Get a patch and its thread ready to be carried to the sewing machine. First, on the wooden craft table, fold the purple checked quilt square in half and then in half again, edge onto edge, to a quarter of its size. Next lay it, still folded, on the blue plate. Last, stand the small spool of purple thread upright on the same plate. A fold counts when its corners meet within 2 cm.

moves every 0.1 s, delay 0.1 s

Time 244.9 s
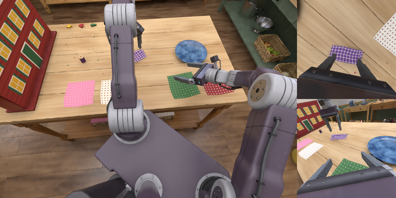C564 R546652366437553557567500574110e575570285 L478655408500600501415500447078e481566346

L512505505500529500477
L514507506500536500500
L514507506501537500488
L514507505501536500500
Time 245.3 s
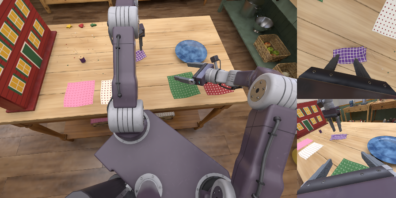C564 R546652366437553557567500574110e575570285 L482657410500600500402500480055e483570348

L514507505501536500489
L514507506500537500500
L514507506500537501500
L515507506501537501500
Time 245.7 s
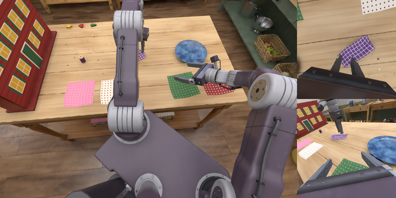C564 R546652366437553557567500574110e575570285 L489661413500600500409500541032e487576352

L514507506501536500500
L514507505500536500500
L513507505500534500500
L508511503501522500500
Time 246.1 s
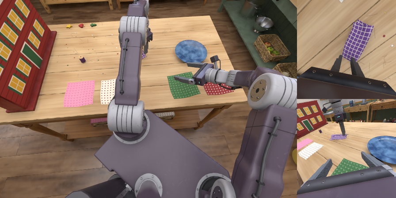C564 R546652366437553557567500574110e575570285 L495665416500600500442500582032e490583354

L503514501
L501509499
L500502499
hold
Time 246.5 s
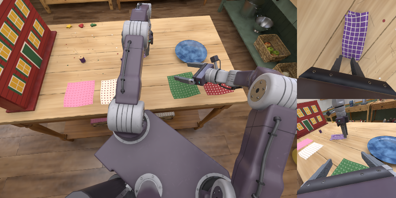C564 R546652366437553557567500574110e575570285 L496670417500600501454499589032e490585354

L500499498500500500500
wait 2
L499503499
L498508499
L498509499
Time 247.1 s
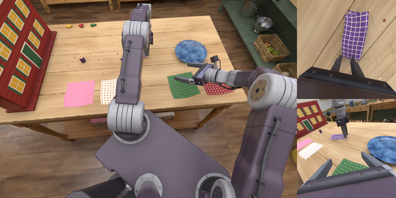C564 R546652366437553557567500574110e575570285 L496670417500600501454499589032e490585354

L499506499
L500502499
hold
hold
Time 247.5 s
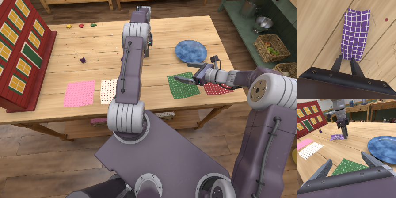C564 R546652367437553557567500574110e575570286 L496673417500600501453499589032e490587355

L501502499500500500490
L501502499500500500490
L501502499500500500490
L500502498500500500490
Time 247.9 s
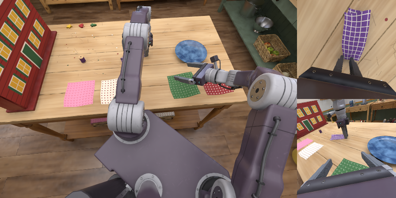C564 R546652367437553557567500574110e575570286 L496673417500600501453499588023e490587355

L500502498500500500490
L500501498500500499490
L500500499500500499493
L500499499
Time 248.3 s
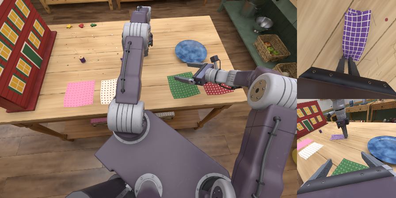C564 R546652367437553557567500574110e575570286 L496673417500600501453499588014e490587355

L500499498500500500497
hold
hold
hold
hold
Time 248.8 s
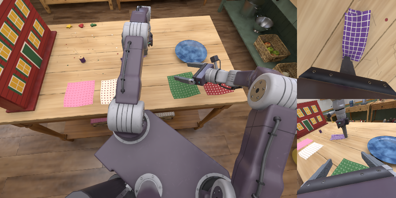C564 R546652366437553557567500574110e575570285 L496673417500600501453499588000e490586355

hold
hold
hold
L500499499
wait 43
L500498498
hold
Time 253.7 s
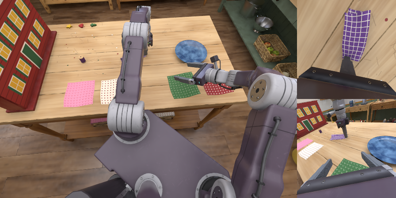C564 R546652366437553557567500574110e575570285 L496672417500600501453499588000e490586355

hold
hold
L500486498500500500510
L498474497500497500523
L490476492500482500500
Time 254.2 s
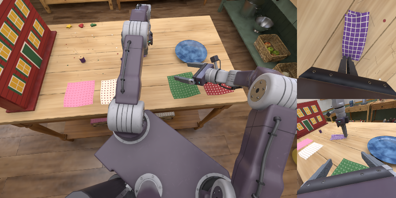C564 R546652366437553557567500574110e575570285 L496669417500600501453499588021e490585354

L481486487500465500512
L476492485500457500500
L475494485500456499513
L475496485500456499500
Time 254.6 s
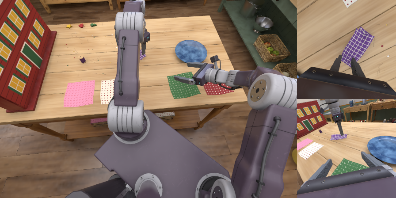C564 R546652366437553557567500574110e575570285 L488663412500600502416499555047e486575351

L476498484499456500504
L476500484499456500500
L476503484500456500500
L476505485500456500500
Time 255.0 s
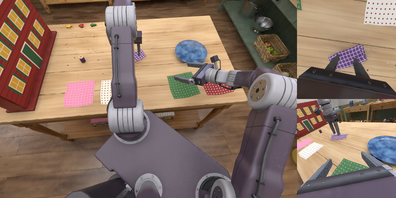C564 R546652366437553557567500574110e575570285 L476664405500600501401500484052e479567347

L477506486500459499500
L486504490500474500500
L495500496
hold
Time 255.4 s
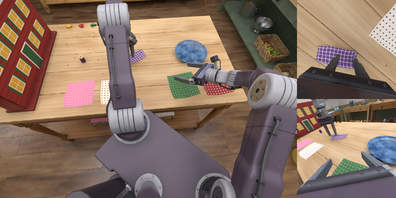C564 R546652366437553557567500574110e575570285 L470666402500600501415501447052e476566346

hold
L503509496
L504517494
L503516495
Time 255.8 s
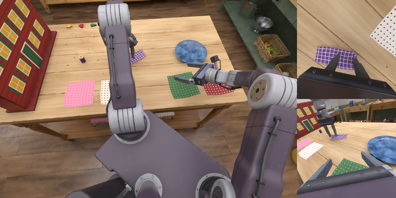C564 R546652366437553557567500574110e575570285 L470670401500600501415500447052e477567346

L501510497
L500507499
L500505499
L500504499
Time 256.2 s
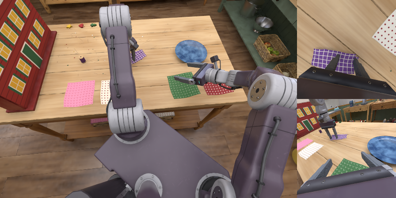C564 R546652367437553557567500574110e575570286 L471673401500600501415500448052e477568348

hold
hold
L500504500500500499490
L500504500500500500490
L500504499500500500490
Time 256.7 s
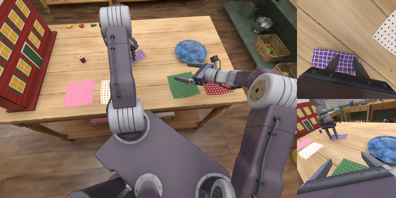C564 R546652367437553557567500574110e575570286 L470673401500600501415501448052e476569348

L500504499500500500490
L500504499500500500490
L500504499500500500490
L500504499500500500490
hold
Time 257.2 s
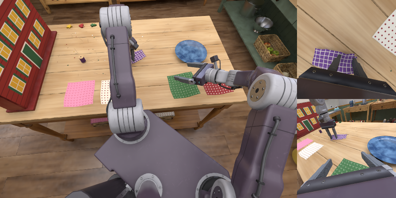C564 R546652367437553557567500574110e575570286 L471673401500600501415500448043e476569348

L500502498
L500500498500500500490
L500499498500500500490
L500498498500500499490
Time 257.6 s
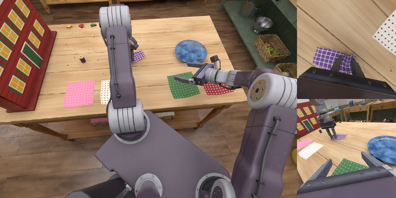C564 R546652367437553557567500574110e575570286 L471673401500600501415500447033e477568348

L500497498500500499490
L500497499500500500490
L501497499500500501492
L501498499500500500493
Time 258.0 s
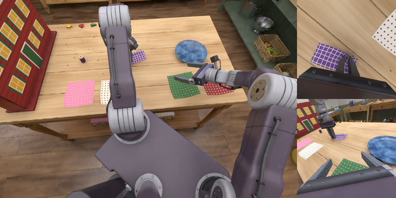C564 R546652366437553557567500574110e575570285 L471672400500600501415501447014e476568347

hold
L499499499500500500495
hold
hold
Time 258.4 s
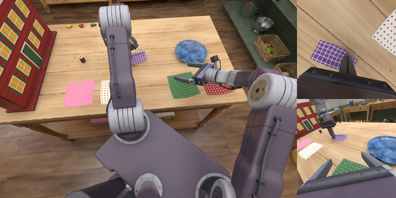C564 R546652366437553557567500574110e575570285 L471672401500600501415500448002e477568347

hold
L501490501500504500500
L502479503500509500500
L504471505500515500500
L507466506500521500500
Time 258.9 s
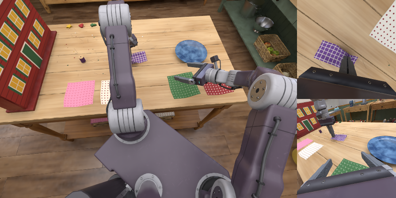C564 R546652366437553557567500574110e575570285 L471666402500600501410500455002e477566346

L512462506500527500500
L517460505500531500500
L522459504500534500500
L526458502500536500500
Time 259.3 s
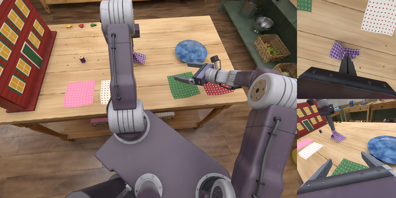C564 R546652366437553557567500574110e575570285 L477650405500600501400500495002e480562344

L530458501500537501500
L532459501500537501500
L533462500500536500500
L533465499499533500500
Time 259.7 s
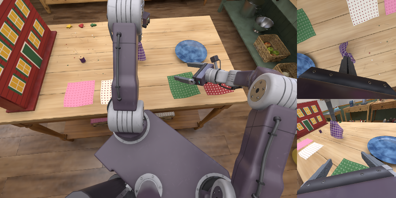C564 R546652366437553557567500574110e575570285 L491631406500600502415499553002e487559341

L528473498499527500500
L521482497500521500500
L511491497500512499500
L504496498
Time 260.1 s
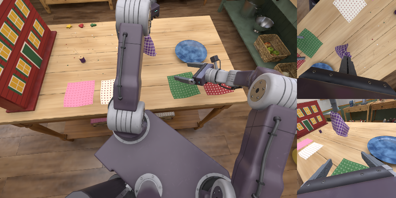C564 R546652366437553557567500574110e575570285 L500622405500600501436499577002e491560341

L500499499500500500500
hold
hold
hold
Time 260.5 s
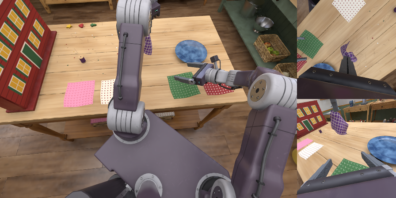C564 R546652366437553557567500574110e575570285 L500622406500600501436499577002e491561342

hold
L500499498
hold
hold
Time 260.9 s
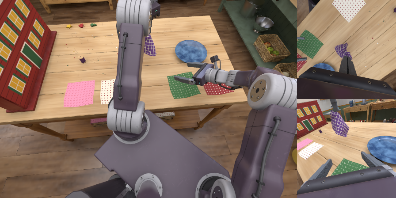C564 R546652366437553557567500574110e575570285 L500622405500600501436499577002e491560342

hold
hold
hold
hold
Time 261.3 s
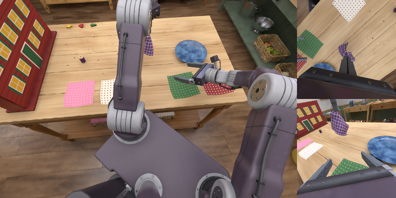C564 R546652366437553557567500574110e575570285 L500622405500600501436499577002e491560342

hold
hold
hold
hold
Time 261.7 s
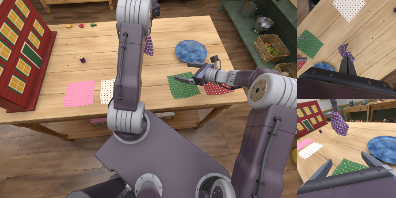C564 R546652366437553557567500574110e575570285 L500622405500600501436499577002e491560342

hold
hold
hold
hold
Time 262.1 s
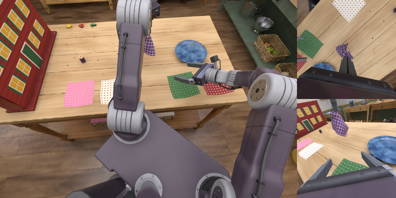C564 R546652366437553557567500574110e575570285 L500622405500600501436499577002e491560342

hold
hold
hold
hold
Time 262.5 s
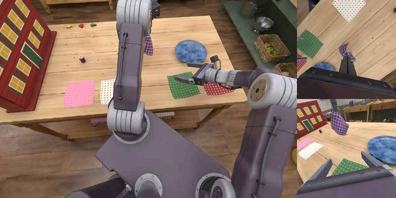C564 R546652366437553557567500574110e575570285 L500622405500600501436499577002e491560342

hold
hold
hold
hold
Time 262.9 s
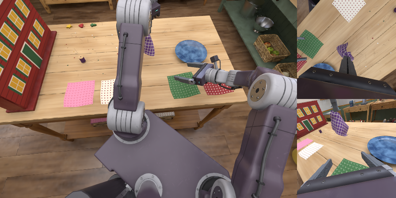C564 R546652366437553557567500574110e575570285 L500622405500600501436499577002e491560342

hold
hold
hold
hold
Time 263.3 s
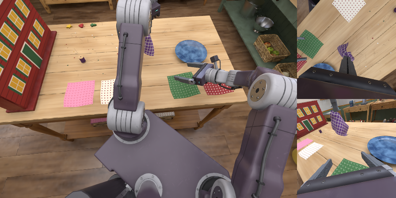C564 R546652366437553557567500574110e575570285 L500622405500600501436499577002e491560342

hold
hold
hold
hold
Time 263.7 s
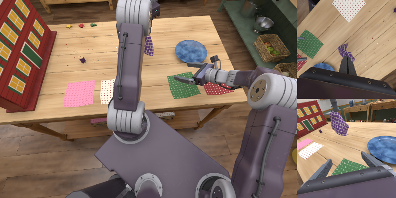C564 R546652366437553557567500574110e575570285 L500622405500600501436499577002e491560342

hold
hold
hold
R500499499500501500496 L500499498500499500500
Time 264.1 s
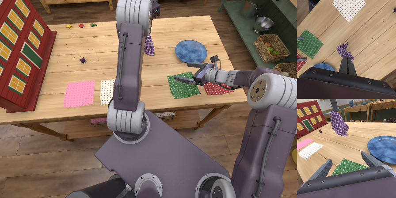C564 R546652366437553557567500574110e575570285 L500622405500600501436499577002e491560342

R497498501501501501500 L500499498500494500500
R493496504502502501489 L500499498500487500500
R490494507503503502500 L500499498500479500500
R488492508503504503491 L500499498500473499500
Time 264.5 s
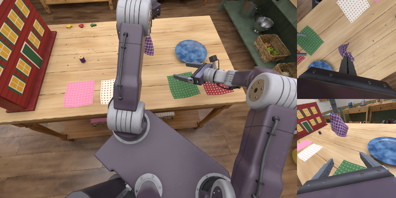C564 R544651368438552559569500573099e574570285 L500622405500600501426499567002e491560342

R485491510504505503500 L500499497500468499500
R483490511504506503490 L500498497500465500500
R482489512504506503500 L500498497500463500500
R482489513505507504490 L500499497500461499500
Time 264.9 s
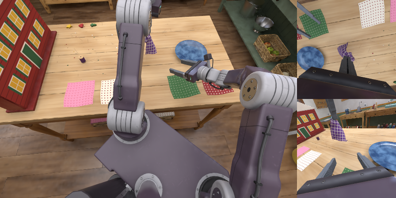C564 R538647373440546566574499567080e570569286 L500622405500600501403500525002e491560341

R482490513505507504500 L500499497500460499500
R482490512505506504491 L500499497500460500500
R482489512505506503500 L500499497500461500500
R483490512504506503492 L501499497500463500500
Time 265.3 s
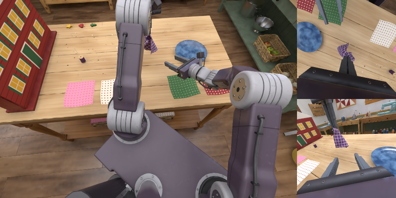C564 R529643380445537575581499559061e562569287 L500622404500600501408500461002e491559341

R484490511504506503500 L500499496500465499500
R486491510504506503494 L500499496501468499500
R487491508504505503500 L500498497501471500500
R489492507503504503497 L500498498500475500500
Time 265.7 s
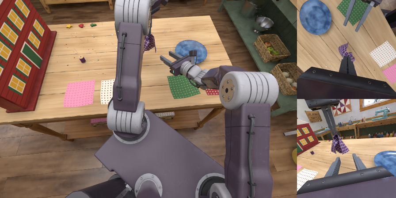C564 R523640385450531581585500553047e556570288 L500622403500600501437501422002e491557339

R492494505503503502500 L500499498500482500500
R495496503502502501500 L500500498500488500500
R497498501 L501499498500493500500
hold
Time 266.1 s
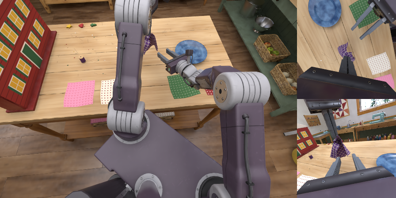C564 R520638387452528583587500550044e554570289 L500623403500600501453501412002e491557339

hold
hold
hold
hold
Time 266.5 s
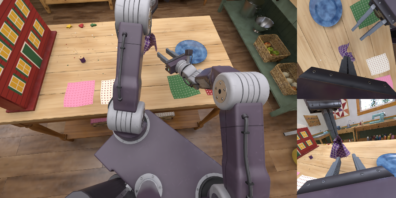C564 R520638387452528583587500550044e554571289 L500622403500600501454501411002e491558339

R499500500500500500492
R493504509
R486509520500500500495
R485509523
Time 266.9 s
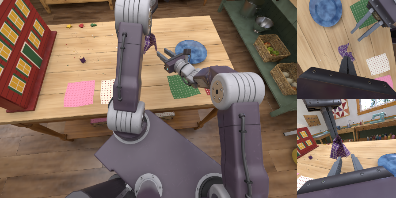C564 R518640390452528583587500550032e553572290 L500622403500600501454501411002e491558340

R487507520501500500496
R490504515
R493503511500501500500
hold
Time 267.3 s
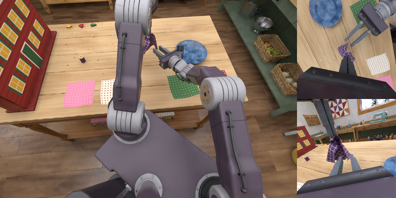C564 R512643399452528583587500550028e549583294 L500622403500600501454501411002e491558339

R499500500
R500498499
R500498499501500500484
hold
